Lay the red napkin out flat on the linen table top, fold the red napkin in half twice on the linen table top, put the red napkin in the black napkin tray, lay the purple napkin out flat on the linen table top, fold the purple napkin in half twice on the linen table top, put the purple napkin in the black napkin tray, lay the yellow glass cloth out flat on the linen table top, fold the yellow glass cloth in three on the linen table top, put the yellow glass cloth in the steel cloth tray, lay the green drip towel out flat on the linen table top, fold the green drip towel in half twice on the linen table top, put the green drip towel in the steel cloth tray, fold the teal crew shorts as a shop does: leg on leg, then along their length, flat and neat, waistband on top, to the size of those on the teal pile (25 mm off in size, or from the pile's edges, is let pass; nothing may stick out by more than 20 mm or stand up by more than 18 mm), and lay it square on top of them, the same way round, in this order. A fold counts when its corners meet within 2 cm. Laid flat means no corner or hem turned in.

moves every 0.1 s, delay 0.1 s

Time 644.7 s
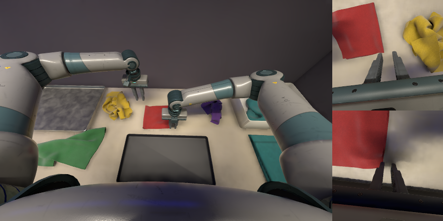C556 R509671336500600500600500497019e591580335 L458646373500600500400500503028e386562331

R501479498501491500506
R501479499504488501500
R500484501507485503505
R500488502509483504500
R501490502510482505506
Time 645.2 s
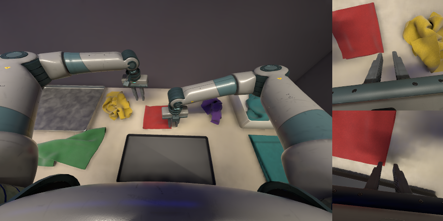C556 R509664336498600504599501511031e592575335 L458646372500600500400500503028e386562331

R501491502511482505500
R502491502511482506505
R502492502511483506500
R502492502511483506505
R502493502511483505500
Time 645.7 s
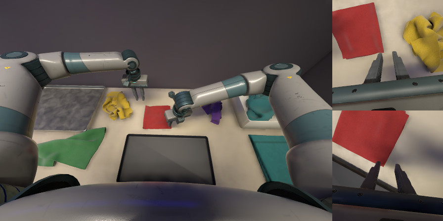C556 R509661338488598517593505536042e599573334 L458646372500600500400500503028e386562331

R502494502512482505506
R503495502512482505500
R503495501511482506505
R504496500511482506500
R504496500511483506503
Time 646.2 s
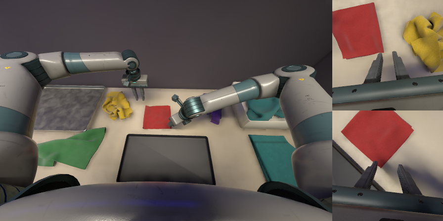C556 R510659339475593528580504559058e608572330 L458646373500600500400500503028e386562331

R503497500510485505500
R503498500508489504500
R501498500505493502500
hold
hold
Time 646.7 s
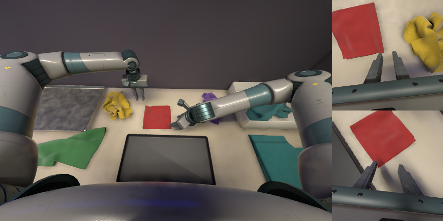C556 R511658339463587533567500574061e616573325 L458646373500600500400500503028e385562331

hold
hold
hold
R496499499498503500503 L501499498500500500505
R491499499495506499496 L501500498
R483499498492511498500 L501501498
